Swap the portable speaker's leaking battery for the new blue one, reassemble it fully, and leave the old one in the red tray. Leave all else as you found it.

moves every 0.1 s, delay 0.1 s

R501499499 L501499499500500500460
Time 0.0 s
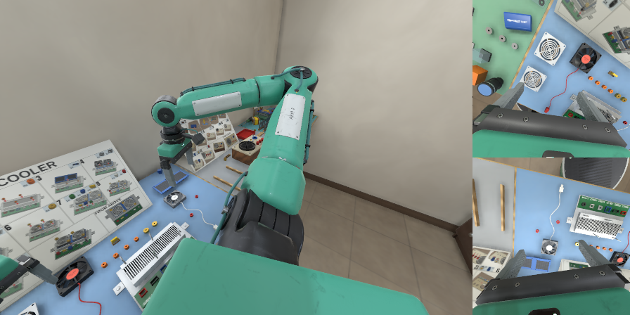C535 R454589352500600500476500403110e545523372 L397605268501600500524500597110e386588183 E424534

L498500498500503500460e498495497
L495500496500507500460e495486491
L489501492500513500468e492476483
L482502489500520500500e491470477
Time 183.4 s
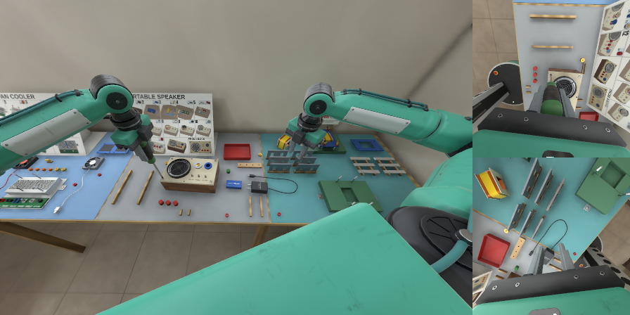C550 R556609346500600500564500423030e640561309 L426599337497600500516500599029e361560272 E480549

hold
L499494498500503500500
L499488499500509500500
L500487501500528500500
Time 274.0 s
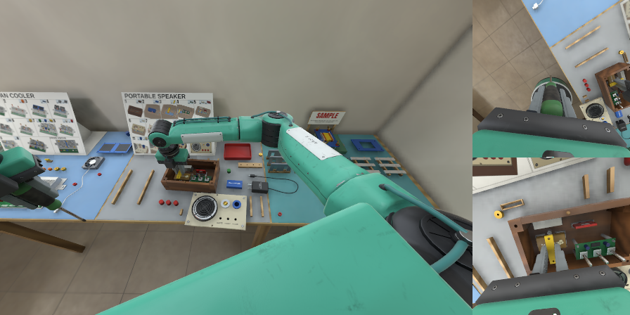C550 R440636346500600500600500492015e533579347 L387587291498600502568500573029e341555213 E480549

R493462498e489479501
R481470494e478485496
R469482490e467489491
R458493488
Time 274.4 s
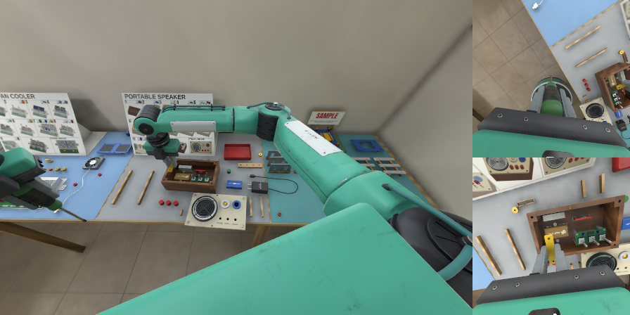C550 R434625345500600500600500492015e529573347 L387588291498600502568500573029e340555213 E480549

R454502488
R461512489
R474520492
R487525496
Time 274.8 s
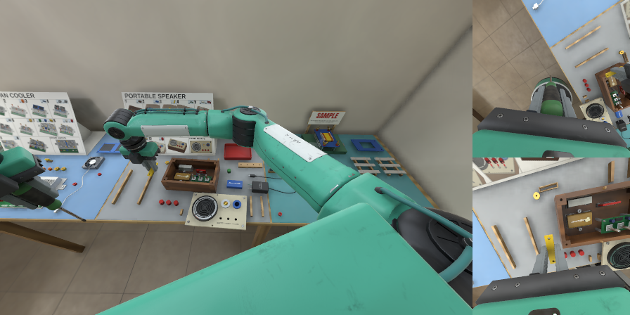C550 R417627341501600500600499492015e511572340 L387587291498600502568500573029e341555213 E480549

R495527498
R499528500
R500528500
R501528499
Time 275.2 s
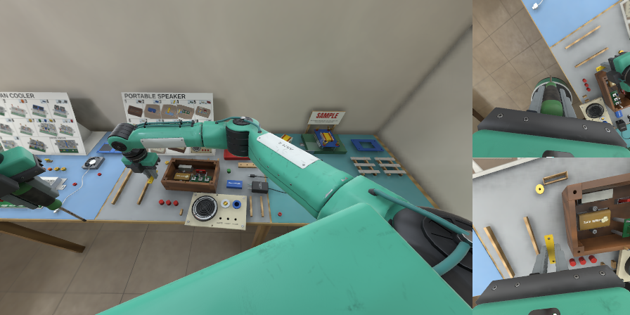C550 R413639340500600500600500492015e506578336 L387587291498600502568500573029e341555213 E480549

R501527499e497511494
R501523499
R501518499500500500514
R502510499500500500513
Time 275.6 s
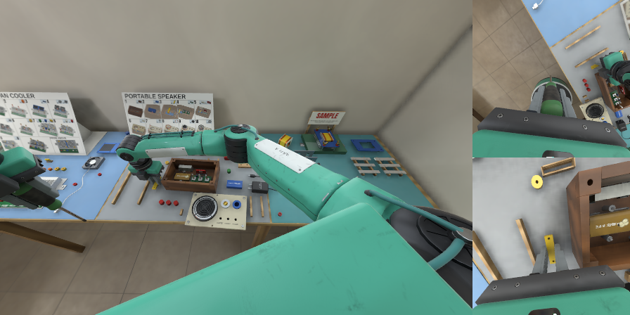C550 R413652340500600500600500492021e505584333 L387587291498600502568500573029e341555213 E480549

R502503500
R502499500
hold
hold
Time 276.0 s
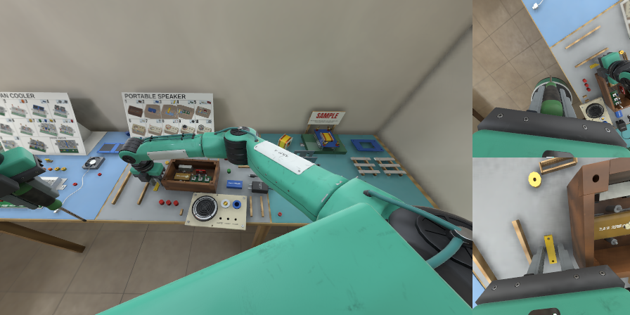C550 R413653340500600500600500492028e506585333 L387587291498600502568500573029e341555213 E480549

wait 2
R501491499
R501481499
R501470500
R502463500
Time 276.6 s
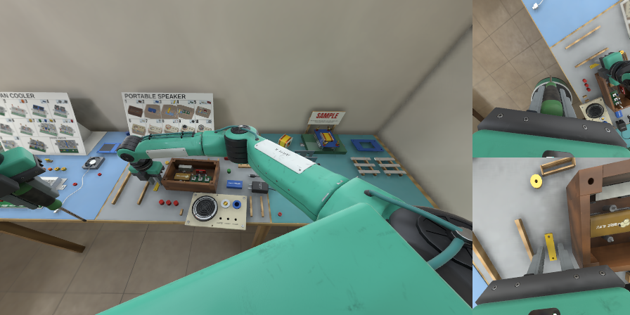C550 R413649340500600500600500492028e506583334 L387588291498600502568500573029e341555213 E480549

R502458499
R502458499500502500518e500477505
R505462500500508500500
R510471501500515500500
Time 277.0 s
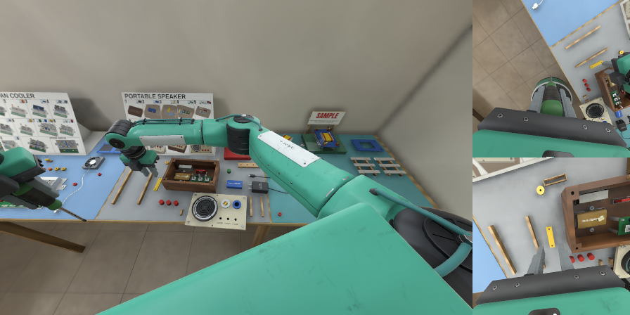C550 R414633340500600500600500491031e507575337 L387588291498600502568500573029e341555213 E480549

R515483503500522500500
R518493503500528500500
R520498504500532500500
R521499504500533500500
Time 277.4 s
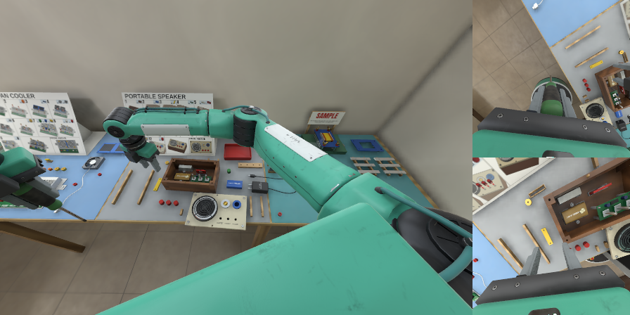C550 R419625341500600500592500461046e512572341 L387588291498600502568500573029e341555213 E480549

R521499505500533500500
R521499505500533500500e518504507
R521500504500533500500e519502507
R521499504500534500500e518504506
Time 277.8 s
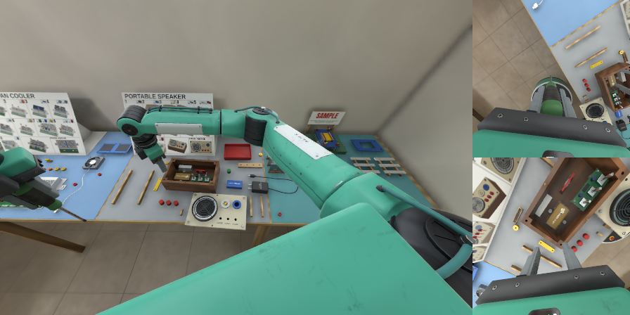C550 R427624344500600500562500422046e521574344 L387588291498600502568500573029e341555213 E480549

R521499504500534500500
R521499504500532500500
R518499503500528500500
R514500503500523500500
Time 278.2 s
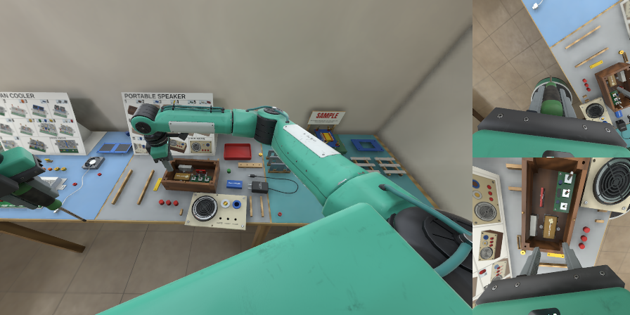C550 R436624345500600500517500402046e529577347 L387587291498600502568500573029e341555213 E480549

R510502502500515500500
R506504500500508500500
R503502499
hold
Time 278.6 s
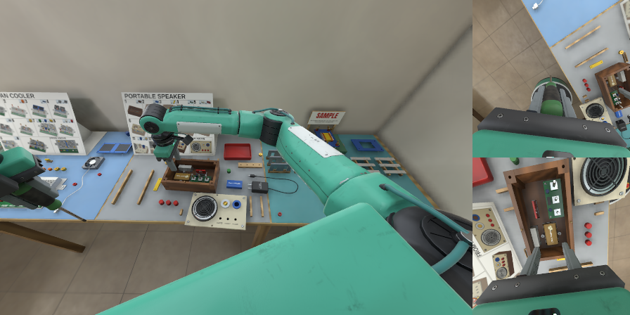C550 R440625347500600500493500400046e533579347 L387587291498600502568500573029e341555213 E480549

hold
hold
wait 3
R504506499
R507514499
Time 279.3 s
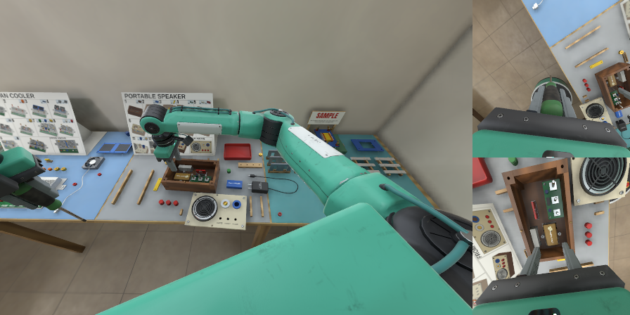C550 R440626347500600500493500400046e533579347 L387587291498600502568500573029e341555213 E480549

R510523499
R512528499
R510527499
R505523499
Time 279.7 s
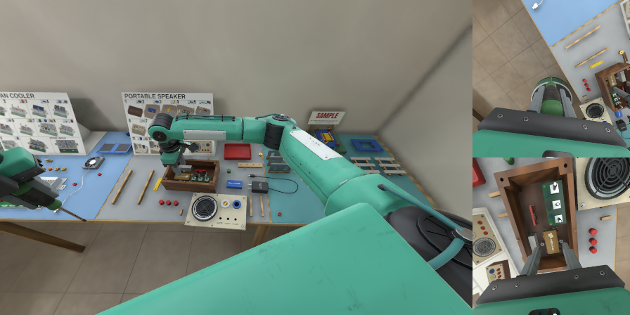C550 R443635346500600500493500400046e536584347 L387587291498600502568500573029e341555213 E480549

R502520500e500508497
R501519499e499507497
R501517500500501500500e499507497
R502514500
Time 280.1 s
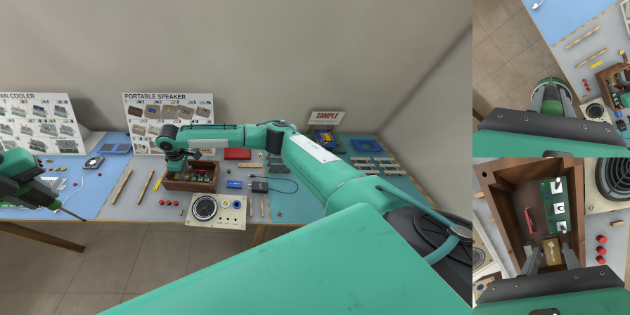C550 R444645346500600500493500400046e538588346 L387588291498600502568500573029e341555213 E480549

R501508499
hold
hold
R502498500500500500479
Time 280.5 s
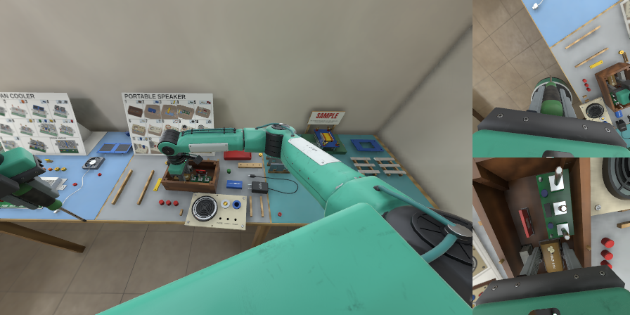C550 R444649346500600500492500400046e537590345 L387588291498600502568500573029e341555213 E480549

hold
hold
hold
R501499499
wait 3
R501492499
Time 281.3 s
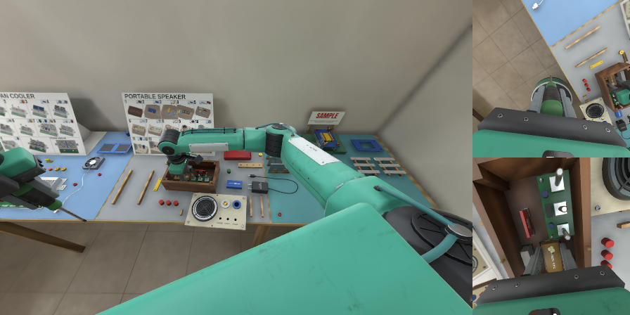C550 R444649346500600500492500400036e537590345 L387588291498600502568500573029e341555213 E480549

R501484499
R501477499
R501473499
R501465500
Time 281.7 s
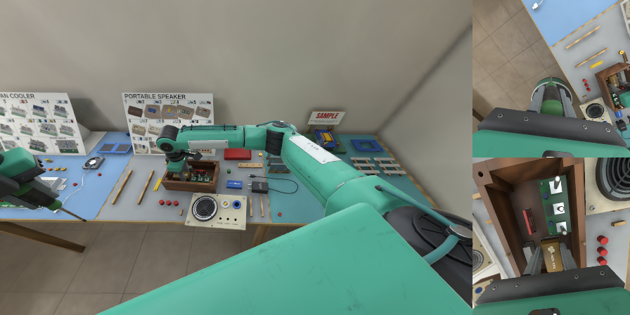C550 R444643346500600500492500400036e538588346 L387588291498600502568500573029e341555213 E480549

R501459500
R504459500e500478506
R509466502
R520479507500499500500
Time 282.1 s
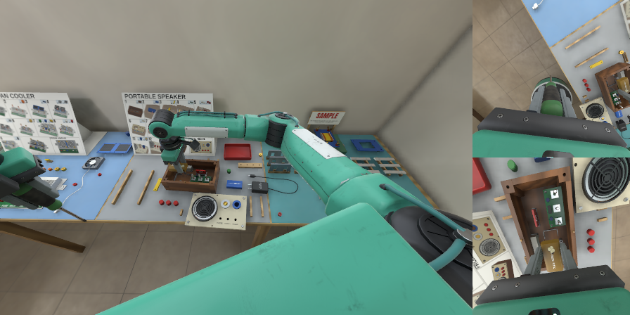C550 R446626347500600500492500400036e539578349 L387588291498600502568500573029e341555213 E480549

R532490511
R544497518500499501500
R549499521500498500500
R547499521499498500500
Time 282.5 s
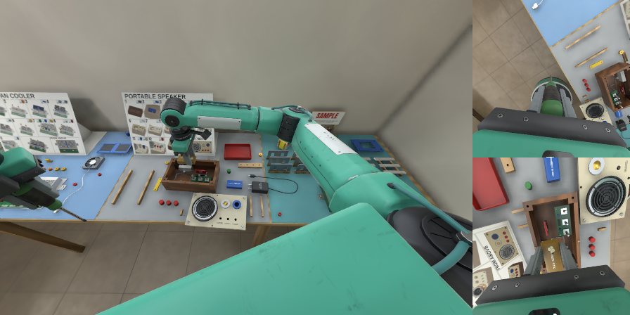C550 R457622351500600500493500400036e550578350 L387588291498600502568500573029e341555213 E480549

R538499518
R527499514500499500500
R520499511
R520499512e517496499
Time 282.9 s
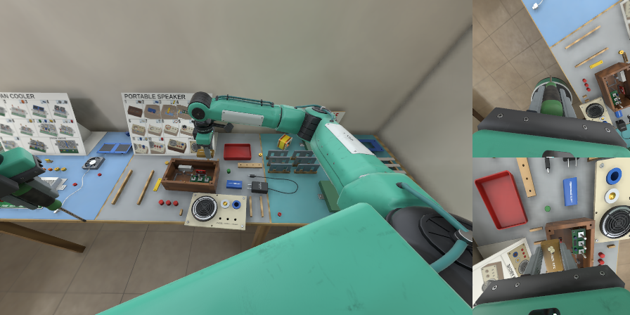C550 R473622360500600500496500400036e565578350 L386588291498600502568500573029e340555212 E480549

R522499514e518495499
R521499513500499500500
R519499511
R523498515
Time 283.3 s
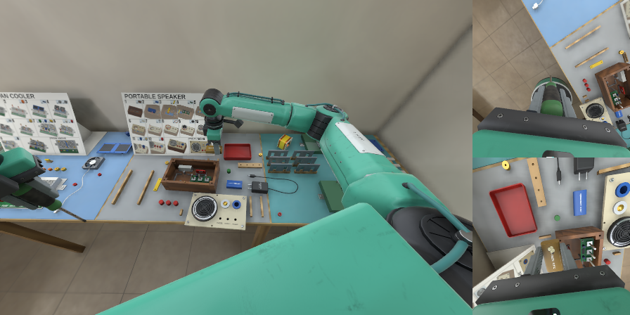C550 R482622365500600500497500400036e573576350 L387588291498600502568500573029e340555212 E480549

R531499523500499500500
R537499530500498500500
R541499535
R537501532500499500500
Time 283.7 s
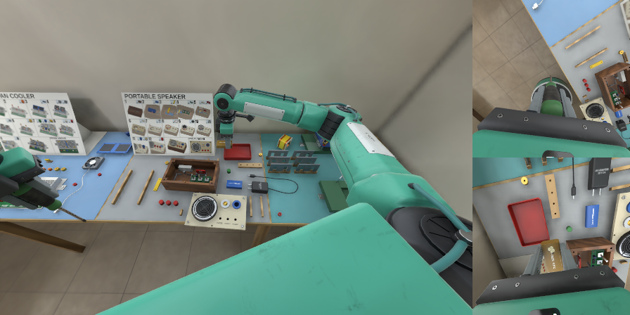C550 R494622375500600500499500400036e583576348 L387588291498600502568500573029e340555212 E480549

R529504527
R517513517501499500500e508501497
R509522508
R504524502
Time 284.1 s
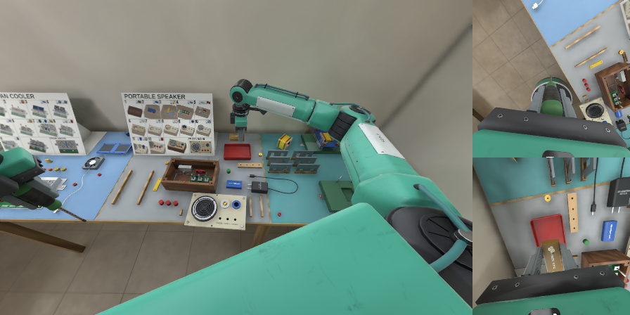C550 R506627387500600500500500400036e590576346 L386587291498600502568500573029e340555212 E480549

R501519500
R500510499
R501503499
hold
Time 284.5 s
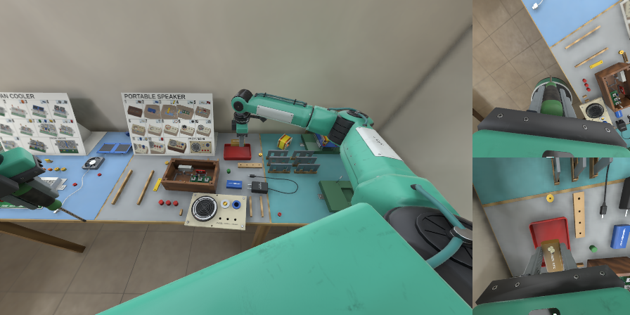C550 R506634387500600500500500400036e590579345 L386588291498600502568500573029e340555212 E480549

hold
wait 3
R501505499
R501512499
R501518500
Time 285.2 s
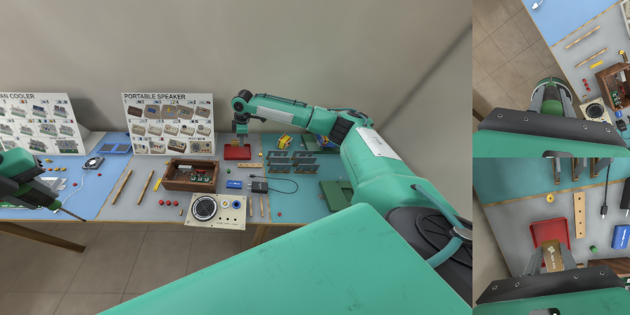C550 R507635388500600500500500400036e590579345 L386588291498600502568500573029e340555212 E480549

R501520500
R501518499
R501514499
R501512499
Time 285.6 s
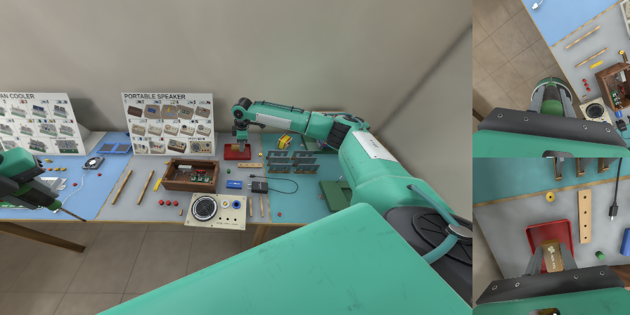C550 R507643388500600500500500400036e589583344 L386588291498600502568500573029e340555212 E480549

R501512500
R500510500
R500508499500500500514
R501505499500499500510
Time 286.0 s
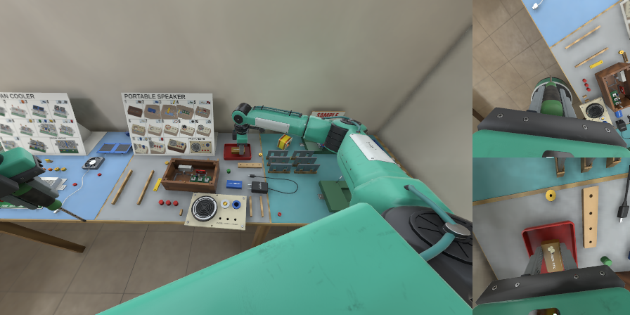C550 R507649388500600500500500400036e588585344 L387588291498600502568500573029e340555212 E480549

R501501499
hold
hold
hold
hold
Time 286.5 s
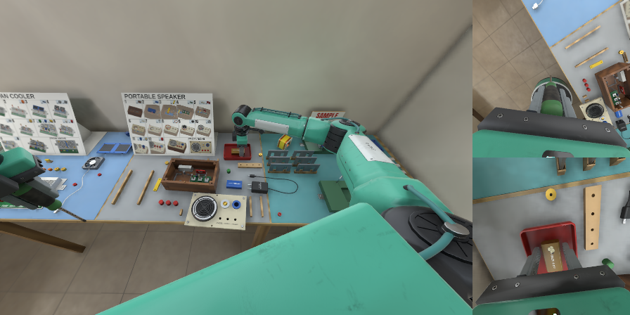C550 R507650388500600500501500400046e588586344 L386588291498600502568500573029e340555212 E480549

hold
R501492499
R501483499e500491503
R500472498e501485504
R500465496500501500500
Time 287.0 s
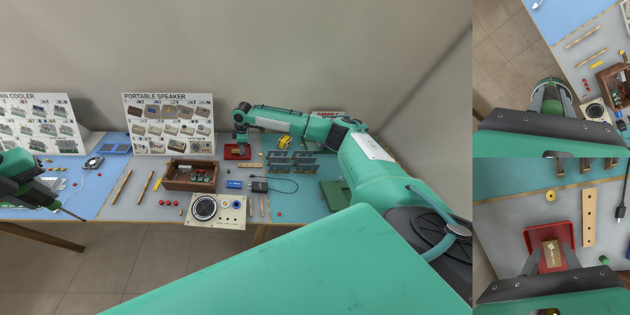C550 R507645388500600500501500400046e589584344 L387587291498600502568500573029e340555212 E480549

R500463488
R499469478500501500503
R497480465500502500500
R496489454500502500496
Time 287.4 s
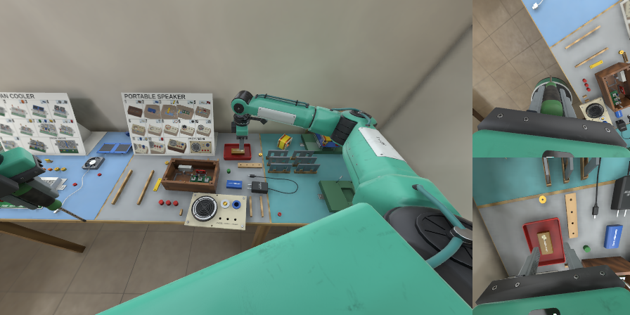C550 R506631381500600500499500400049e591578345 L387588291498600502568500573029e340555212 E480549

R496496448500502500500
R495499445499502500500
R495500445499503500500e503504498
R495500446499503500500
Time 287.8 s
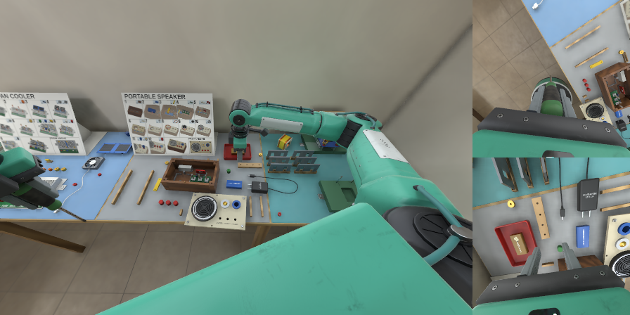C550 R504630359500600501496501400045e595579343 L386587291498600502568500573029e340555213 E480549

R496500453499502500500
R497501461
R498502475500501500500
R499504486
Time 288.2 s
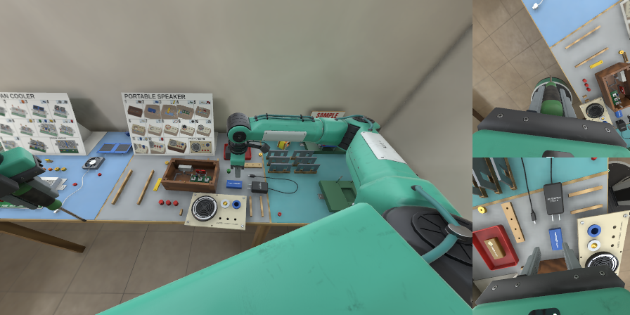C550 R502630340500600500493500400045e595581343 L386587291498600502568500573029e340555213 E480549

R500503494
hold
hold
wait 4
R502506499
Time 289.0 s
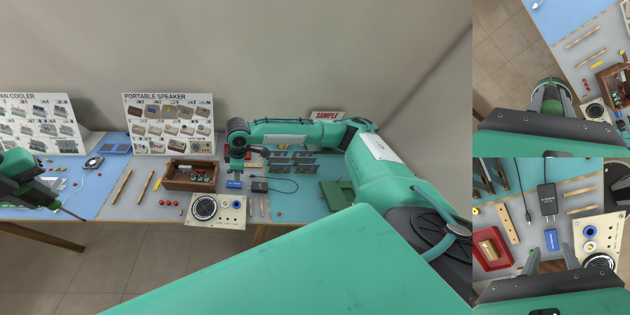C550 R502631338500600500493500400045e594583342 L386587291498600502568500573029e340555213 E480549

R502513499500501500500
R502518500
R502519500
R501520499
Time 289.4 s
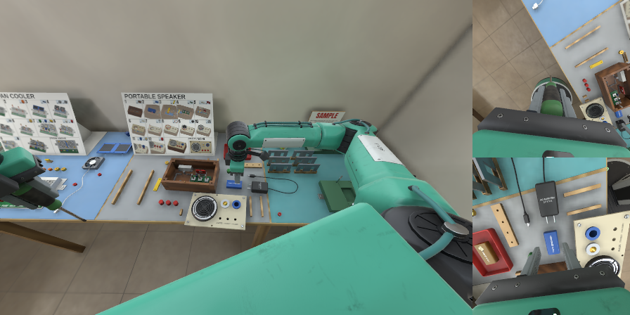C550 R502636338500600500492500400045e595585342 L386587291498600502568500573029e340555213 E480549

R501520499
R501519499
R501519499
R501518499
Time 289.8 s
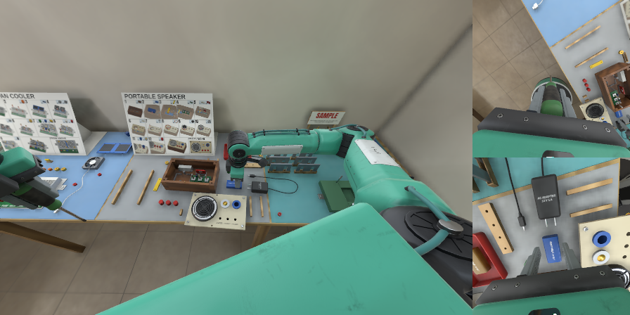C550 R502645338500600500492500400045e595589340 L386587291498600502568500573029e340555213 E480549

R501514500
R501508500
hold
hold
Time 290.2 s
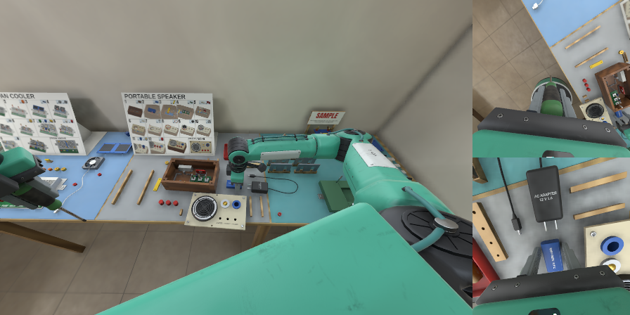C550 R502651339500600500492500400045e595592339 L386587291498600502568500573029e340555213 E480549

R501499499500500500480
hold
hold
hold
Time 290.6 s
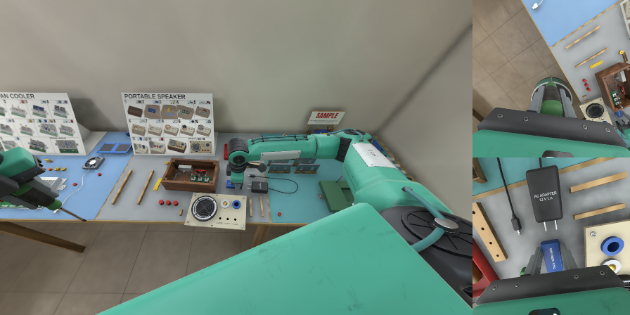C550 R502651338500600500492500400036e595592339 L386587291498600502568500573029e340555213 E480549

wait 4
R500491499
R500482499e499490504
R500471499
R501462499
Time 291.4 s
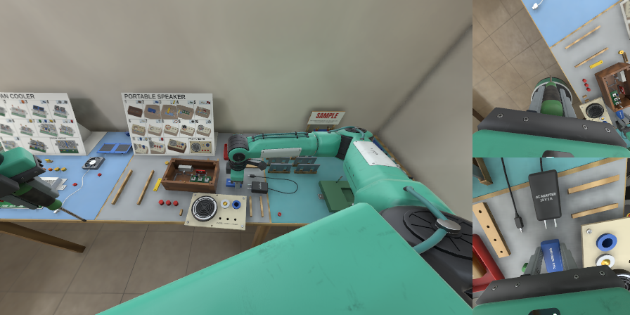C550 R502646338500600500492500400036e595590340 L386588291498600502568500573029e340555213 E480549

R500458500
R497459500
R489467501
R479476502
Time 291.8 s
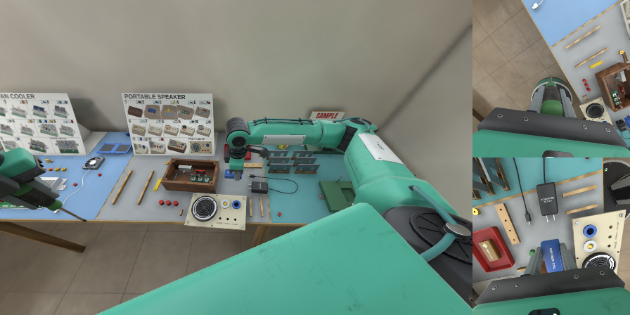C550 R501629339500600500492500400036e594583342 L386588291498600502568500573029e340555213 E480549

R466487504
R454495506e453500513
R448499507e448498512
R447499506
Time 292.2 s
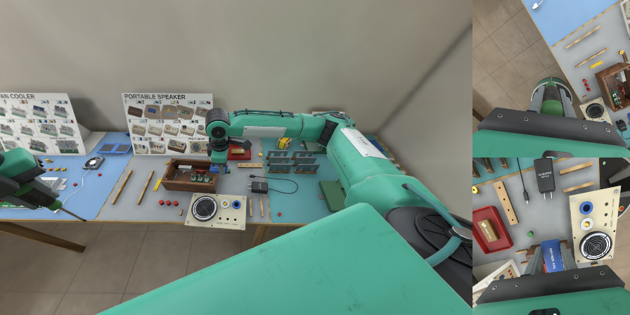C550 R485625341501600500492500400036e579581348 L386588291498600502568500573029e340555213 E480549

R446498506
R446499507
R448499507
R451500506
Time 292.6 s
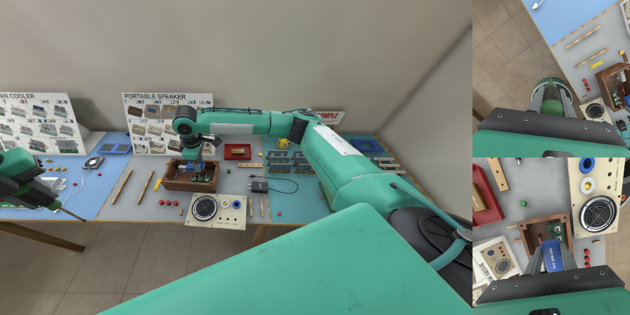C550 R461625344501600499492499400036e556580350 L387588291498600502568500573029e340555213 E480549

R459505505
R472512504
R485521503
R495527501
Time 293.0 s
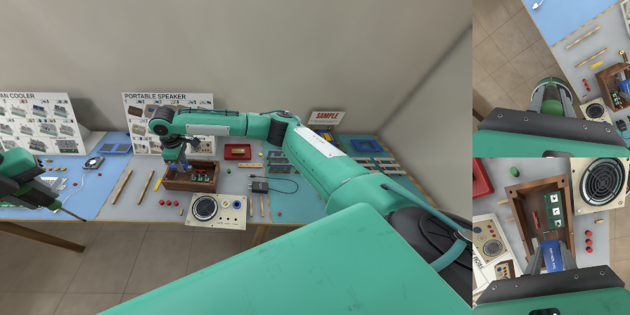C550 R445630346501600500492500400036e537582348 L387588291498600502568500573029e341555213 E480549

R500525500
R501519500
R502510500
hold
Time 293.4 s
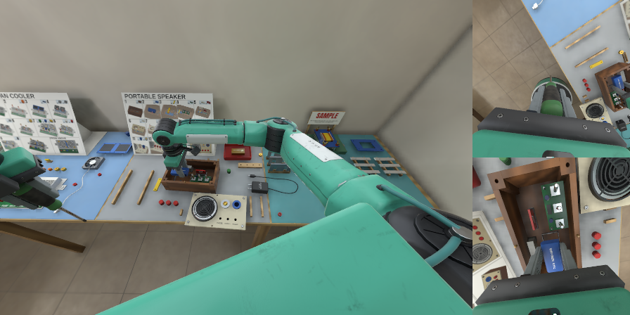C550 R444639346500600500492500400036e537586346 L387588291498600502568500573029e341555213 E480549

hold
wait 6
R501500499
R501502499
R501504499e499499500
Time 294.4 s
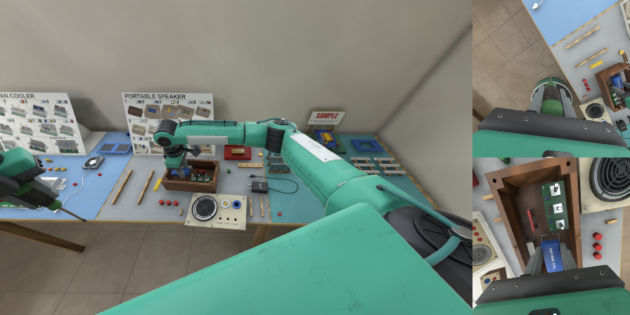C550 R444639346500600500492500400036e537587346 L387588291498600502568500573029e341555213 E480549

R501505500
R501504500
R501505499
R501505499
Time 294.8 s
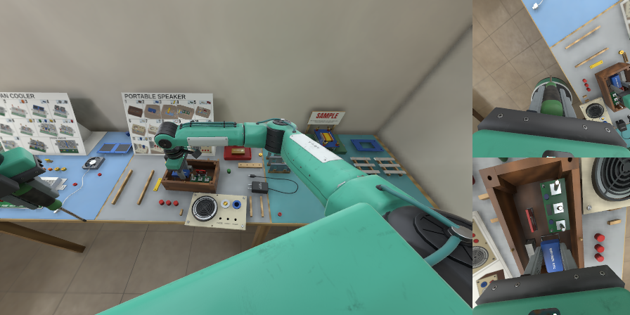C550 R444642346500600500492500400036e537587346 L387588291498600502568500573029e341555213 E480549

R501505500
R501504500
R501504499
R502504499
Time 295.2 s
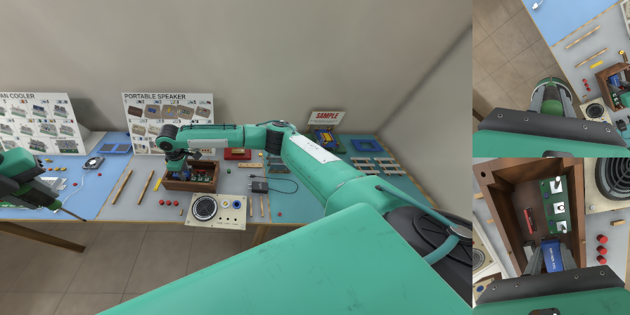C550 R444645346500600500492500400036e537588345 L387588291498600502568500573029e341555213 E480549

R502504500
R501504500
R501505499
R501505499
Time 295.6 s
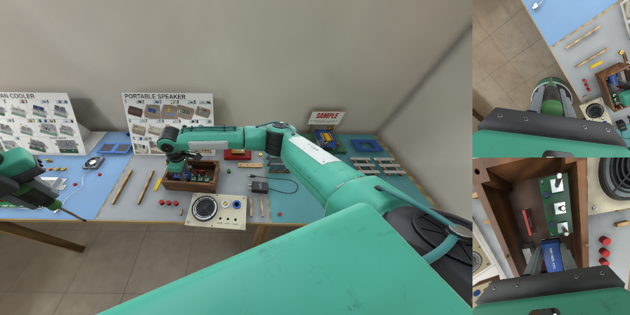C550 R444647346500600500492500400036e537589345 L387588291498600502568500573029e341555213 E480549

R501504499
R501504499
R501504499
R501502500
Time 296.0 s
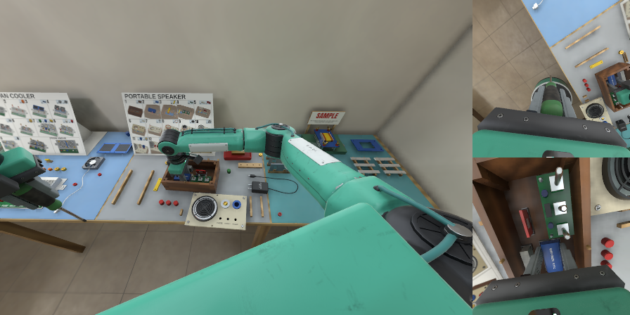C550 R444649346500600500492500400036e537591345 L387588291498600502568500573029e341555213 E480549

R501499500
hold
hold
hold
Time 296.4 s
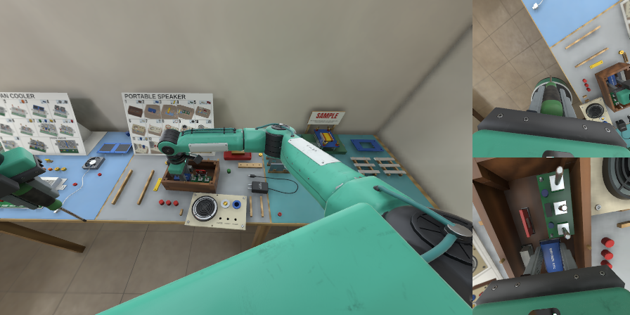C550 R444649346500600500492500400036e537591345 L387588291498600502568500573029e341555213 E480549

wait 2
R502499499500500500514
R502499499500500500508
hold
R501499500
hold
